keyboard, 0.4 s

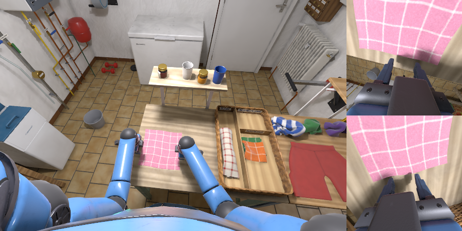R 51 872 349, -5 98 19, 9 -19 98, 56. L -214 874 385, 2 99 15, -10 15 -98, 56. Base. Head 6 54. Camera 918, 0 81 58, 100 0 0

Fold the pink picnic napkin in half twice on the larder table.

R> a9 f10 w28 k9 e1 l2 L> d15 f9 w24 k7 j1
